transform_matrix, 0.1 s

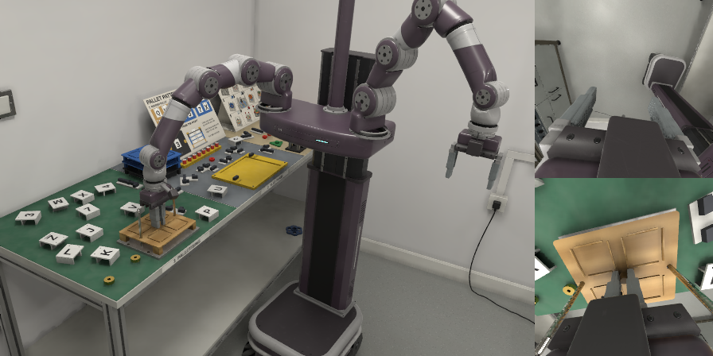R 554 -273 55, 0 0 -100, -100 -10 0, 14. L 174 529 323, 0 0 -100, 0 -100 0, 94. Base. Camera 1376 716 817, -74 -52 -43, -59 81 4
right matrix: 0.097 -0.995 0.000 0.554 -0.995 -0.097 0.003 -0.273 -0.003 0.000 -1.000 0.055; gripper: 0.014
left matrix: 1.000 0.000 -0.001 0.174 0.000 -1.000 -0.001 0.529 -0.001 0.001 -1.000 0.323; gripper: 0.094
base: 0.000 0.000 0.000

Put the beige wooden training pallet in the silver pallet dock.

right matrix: 0.097 -0.995 0.000 0.554 -0.995 -0.097 0.004 -0.272 -0.003 0.000 -1.000 0.055; gripper: 0.030
left matrix: 1.000 0.000 0.000 0.174 0.000 -1.000 -0.001 0.529 0.000 0.001 -1.000 0.323
